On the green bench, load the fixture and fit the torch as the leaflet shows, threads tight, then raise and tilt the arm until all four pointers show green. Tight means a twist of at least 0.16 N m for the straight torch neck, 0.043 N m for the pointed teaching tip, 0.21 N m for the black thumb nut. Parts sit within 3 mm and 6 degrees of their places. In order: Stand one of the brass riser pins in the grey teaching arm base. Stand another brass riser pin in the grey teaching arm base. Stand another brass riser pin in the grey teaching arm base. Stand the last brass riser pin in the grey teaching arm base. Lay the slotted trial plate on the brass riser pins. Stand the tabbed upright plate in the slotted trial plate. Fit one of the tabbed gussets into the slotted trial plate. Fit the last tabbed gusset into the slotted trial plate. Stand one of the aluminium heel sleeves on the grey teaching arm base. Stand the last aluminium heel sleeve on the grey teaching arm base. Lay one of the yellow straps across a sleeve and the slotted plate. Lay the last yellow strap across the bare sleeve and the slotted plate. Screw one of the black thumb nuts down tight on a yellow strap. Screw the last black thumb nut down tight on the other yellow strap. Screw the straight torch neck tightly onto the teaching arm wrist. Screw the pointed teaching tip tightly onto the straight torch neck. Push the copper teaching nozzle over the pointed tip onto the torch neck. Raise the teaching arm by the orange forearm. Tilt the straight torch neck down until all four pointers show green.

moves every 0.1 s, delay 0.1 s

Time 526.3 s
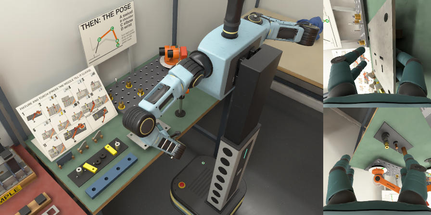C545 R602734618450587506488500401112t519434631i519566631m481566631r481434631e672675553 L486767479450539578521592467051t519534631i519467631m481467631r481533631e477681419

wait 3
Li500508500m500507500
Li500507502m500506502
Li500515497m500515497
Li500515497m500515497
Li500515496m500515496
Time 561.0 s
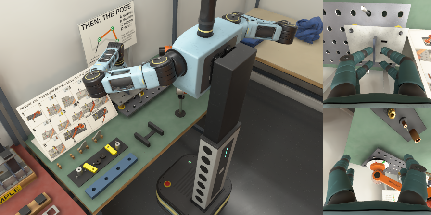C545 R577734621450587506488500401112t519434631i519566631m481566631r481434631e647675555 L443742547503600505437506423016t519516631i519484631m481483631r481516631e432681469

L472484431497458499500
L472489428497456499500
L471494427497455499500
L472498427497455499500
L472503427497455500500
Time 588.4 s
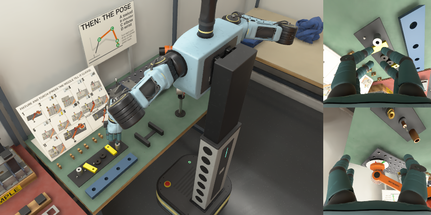C545 R577734620450587506488500401112t519434631i519566631m481566631r481434631e647675555 L439759461480598494531500405016t519516631i519484631m481484631r481516631e469657408

L500530501
L500520500
hold
hold
hold
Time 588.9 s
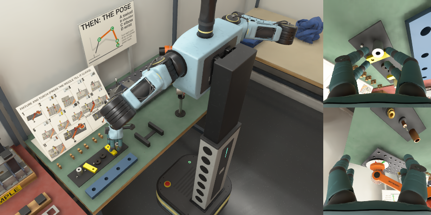C545 R577734620451587506488500401112t519434631i519566631m481566631r481434631e647675555 L439769461480598494531500405034t519525631i519475631m481475631r481526631e462662412

hold
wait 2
Lt500488500i500512500m500512500r500488500
Lt500493499i500510498m500509498r500490498
Lt500496500i500504500m500503500r500496500
L500500499t500499500i500501500m500504500r500495500
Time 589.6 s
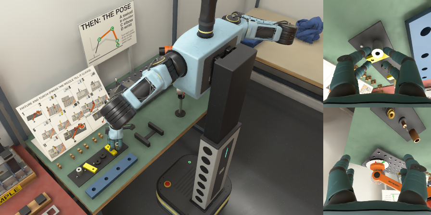C545 R577734620450587506488500401112t519434631i519566631m481566631r481434631e647675555 L439769461480598494531500405021t519519631i519481631m481481631r481519631e462662412

Lt500499500
Li500501500
Lt500495498i500507498m500505498r500495498
L500497500t500485494i500522491m500518491r500481491
L500485500t500477489i500534481m500530482r500470481
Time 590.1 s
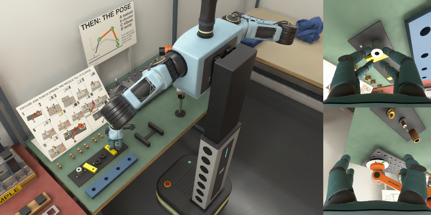C545 R577734620450587506488500401112t519434631i519566631m481566631r481434631e647675555 L439769461480598494531500405021t519519631i519481631m481485631r481514631e462662412

L500471503500501500500t500476488i500537478m500530481r500470480e519490490
L500461517500505499500m500524485r500476484
L500459534500510499500t500477489r500477485
L500465552500515498500m500522486
L499473563500518498500
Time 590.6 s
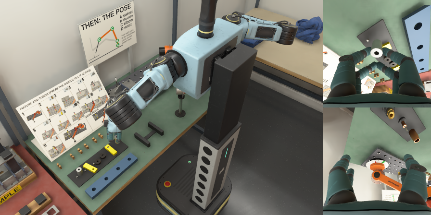C545 R577734620450587506488500401112t519434631i519566631m481566631r481434631e647675555 L439758465480598495526500404016t519516630i519483631m481495626r481505626e466659409

L499479569500520499500t500488495i500519489m500521488r500478487
L499481570500520499500t500491497i500515492m500517491r500482490
L500504486500496500500t500506503i500496503m500497502r500503502
Lt500499501i500506499m500507498r500493498
Lt500492497i500515493m500517492r500484492
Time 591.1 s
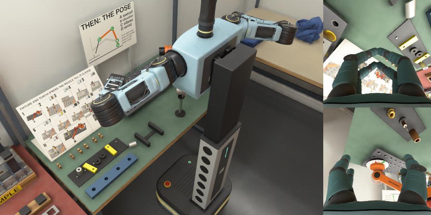C545 R577734621451587506488500401112t519434631i519566631m481566631r481434631e647675555 L438750489482598498504499400000t519507627i519495627m481494627r481505627e453667419

Lt500488494i500517490m500519489r500481489
Lt500488494
Lt500506503i500490504m500492503r500508503
hold
hold
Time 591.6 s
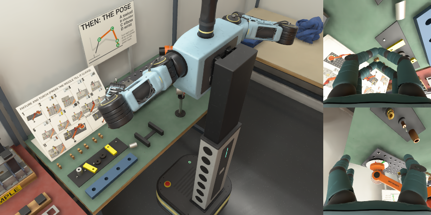C545 R577734620450587506488500401112t519434631i519566631m481566631r481434631e647675555 L439752478481598497514500401000t519508628i519496627m481494628r481506628e460662413

hold
hold
hold
L507500498503495492500t500504500i500495500m500495500r500505500
L517502495506490484500t500512500i500488500m500488500r500512500
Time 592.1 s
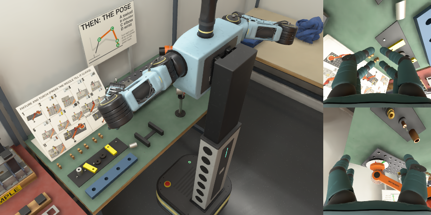C545 R577734620450587506488500401112t519434631i519566631m481566631r481434631e647675555 L439752478481598497514500401010t519513631i519487631m481487631r481513631e460662413

L532507487509485475500e521492487
L544513478510483470500
L550519471509483471500
L549523470507486475500
L537526477504490483500
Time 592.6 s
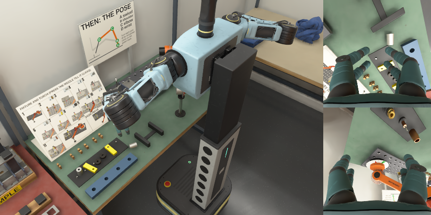C545 R577734620450587506488500401112t519434631i519566631m481566631r481434631e647675555 L453756472514599507533502406033t519525631i519476631m481476631r481524631e467659409

L522526486502495489500
L510519494
L503510498
hold
hold
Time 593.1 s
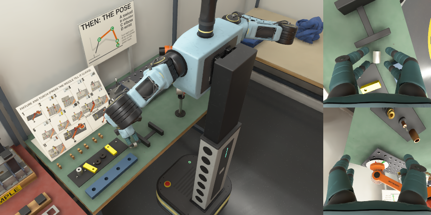C545 R577734620450587506488500401112t519434631i519566631m481566631r481434631e647675555 L463765466529595513541500409034t519525631i519475631m481475631r481525631e467658409

hold
hold
hold
L499508501
L499517501
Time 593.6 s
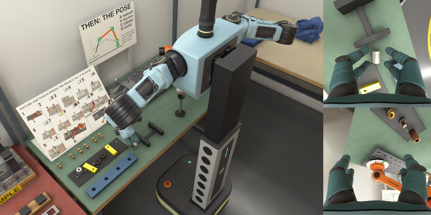C545 R577734620450587506488500401112t519434631i519566631m481566631r481434631e647675555 L463765466529595513541500409034t519525631i519475631m481475631r481525631e467658409

L500523501
L500523501
L500516500
hold
hold
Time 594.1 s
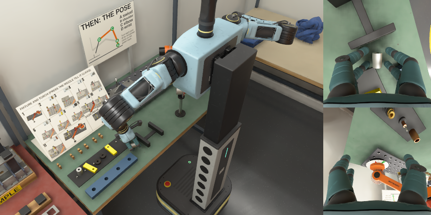C545 R577734620450587506488500401112t519434631i519566631m481566631r481434631e647675555 L463773466529595513541500409034t519525631i519475631m481475631r481525631e461662412

hold
hold
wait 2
Lt500488500i500512500m500512500r500488500
L500500501t500496499i500506499m500505499r500494499
Lt500488496i500519494m500518494r500481494
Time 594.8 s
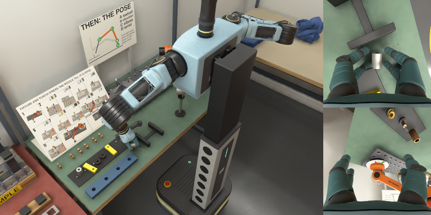C545 R577734620450587506488500401112t519434631i519566631m481566631r481434631e647675555 L463774466529595513541500409025t519520631i519479631m481479631r481521631e461663413

Lt500494500i500506500m500501500r500499500
Lt500491498i500512496m500513496r500487496
Lt500486494i500519490m500526488r500474487
Lt500480488i500529480m500537478r500463477
Lt500486492i500522486m500534481r500466480
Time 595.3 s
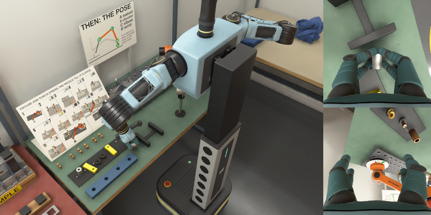C545 R577734620450587506488500401112t519434631i519566631m481566631r481434631e647675555 L463774466529595513541500409000t519507627i519496626m481483630r481517630e460663413

Lt500491496i500514492m500529485r500471485
L500497500t500490495i500516490m500531483r500469483
L500486500e512496493
L499473502
L496461511500499500500
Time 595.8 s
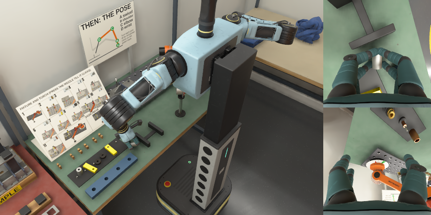C545 R577734620451587506488500401112t519434631i519566631m481566631r481434631e647675555 L463771466529595512541500409000t519507627i519497626m481483630r481516630e461662412

L493458522500498500500
L487467539500496500500
L482481551500495500500m500530484
L478498559500494500500r500470484
L478511559500494500500t500490495
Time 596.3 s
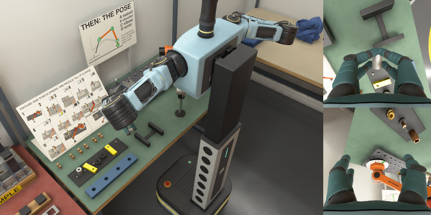C545 R577734620450587506488500401112t519434631i519566631m481566631r481434631e647675555 L458758480528595514545500411000t519507627i519497626m481483630r481516630e463661411

L483523547
L489531532501497501500i500516491
L495532516
L498529506
L500519501
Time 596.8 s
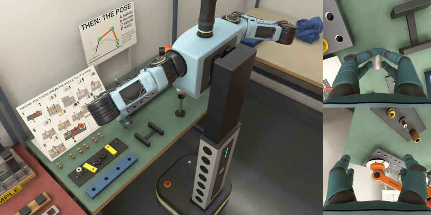C545 R577734621451587506488500401112t519434631i519566631m481566631r481434631e647675555 L452768496527595515550499413000t519507627i519497626m481483630r481516630e447672425

hold
hold
Lt500495498i500508496m500522490r500478490
Lt500496498i500507496m500521491r500479491
Lt500495498i500509495m500523490r500478490
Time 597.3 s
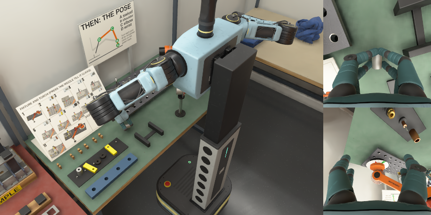C545 R577734620450587506488500401112t519434631i519566631m481566631r481434631e647675555 L452772496527595515550500413000t519508627i519496626m481483630r481516630e446674427

Lt500493497i500511494m500525488r500475488
Lt500492496i500513493m500527487r500473487
hold
hold
Li500512493
hold
Lt500490495i500514491m500529485r500471485
hold
Lr500472485
Lt500491495
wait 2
Lt500490495i500514491r500471485
Li500515491m500530484r500471484
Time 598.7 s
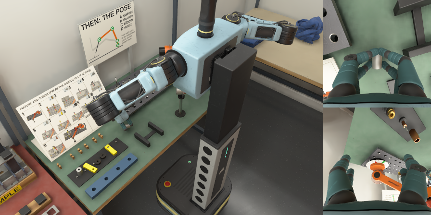C545 R577734620450587506488500401112t519434631i519566631m481566631r481434631e647675555 L452772496527595515550500413000t519508627i519497626m481483630r481516630e446674427

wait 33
L500501500
L500503500
L501505500
L501505500
hold
hold
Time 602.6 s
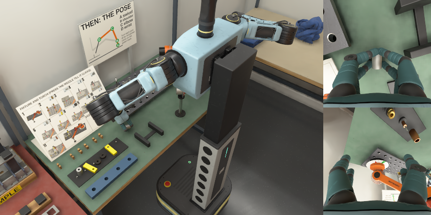C545 R577734620450587506488500401112t519434631i519566631m481566631r481434631e647675555 L452774496527595515550500413000t519508627i519497626m481483630r481516630e445675427

hold
Lt500494497i500510494m500525488r500475488
Lt500504501i500496501m500510496r500490496
Lt500515504i500481505m500496500r500505500
Lt500516504i500478506m500492501r500509501
Li500478505m500491501r500510501
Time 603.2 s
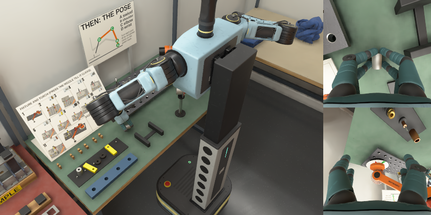C545 R577734620450587506488500401112t519434631i519566631m481566631r481434631e647675555 L452774496527595515550500413010t519516629i519490628m481481630r481518630e445675428

Li500488502
Li500496500m500497500r500503500
Lt500501500
L500499499500500499500m500501500r500499500
L499498499503500493500
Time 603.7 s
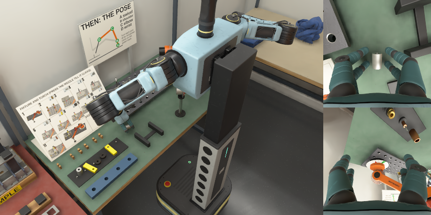C545 R577734620450587506488500401112t519434631i519566631m481566631r481434631e647675555 L452774496527595515550500413034t519525631i519475631m481474631r481526631e445675428

L497496498507500487500
L496495498511500482500
L495495498513500479500
L495496498514500477500
L495498498514500477500
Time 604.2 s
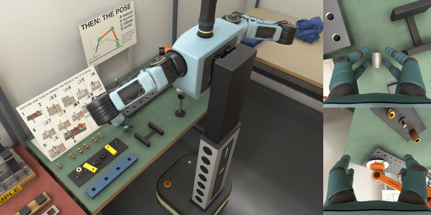C545 R577734620450587506488500401112t519434631i519566631m481566631r481434631e647675555 L452772495546585526549499413034t519525631i519475631m481475631r481525631e445675427

L495499498514500477500
L495499498514500477500
L495500498514500477500
L496501498514499477500
L497502499512499479500
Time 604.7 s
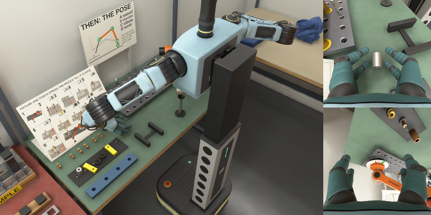C545 R577734620450587506488500401112t519434631i519566631m481566631r481434631e647675555 L450771495572557540549500413034t519525631i519475631m481475631r481525631e443681433

L497502499510499483500
L498501499507500489500
hold
L501500500
hold
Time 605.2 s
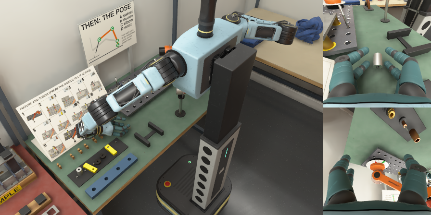C545 R577734620451587506488500401112t519434631i519566631m481566631r481434631e647675555 L449771495581537546550500413034t519525631i519475631m481475631r481525631e441690440

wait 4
L501500499
L502500499
hold
L501500499
hold
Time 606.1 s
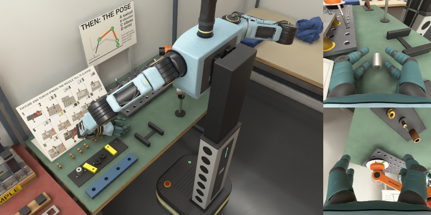C545 R577734620450587506488500401112t519434631i519566631m481566631r481434631e647675555 L449771494581537546550500413034t519525631i519475631m481475631r481525631e441690440

hold
Lt500488500i500511500m500512500r500488500
L501500499i500512500
Lt500496500i500503500m500503500r500497500
L502500500t500494497i500510496m500511496r500489496
Lt500489494i500519491m500523490r500478490e503502497
Lt500481490i500529484m500532482r500468483
